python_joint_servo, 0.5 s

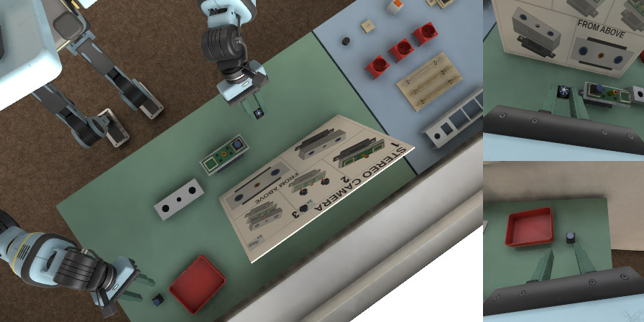R joints 82 22 -38 92 -152 82 28, 693 -164 69, 65 11 -75, 17 -99 0, 40. L joints 77 77 -44 128 53 -64 -134, 535 357 114, 69 -7 -72, -10 -100 0, 23. Torso joints 330. Base. Camera 650 206 992, -5 4 -100, 65 76 0
right.servo_j([1.431, 0.376, -0.664, 1.605, -2.660, 1.429, 0.487])
right.gripper.move(0.040)
left.servo_j([1.352, 1.347, -0.773, 2.229, 0.933, -1.120, -2.336])
left.gripper.move(0.023)
torso.move(0.330)
base.move(0.000, 0.000, 0.000)

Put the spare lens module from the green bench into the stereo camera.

right.servo_j([1.463, 0.386, -0.718, 1.555, -2.687, 1.411, 0.584])
left.gripper.move(0.000)
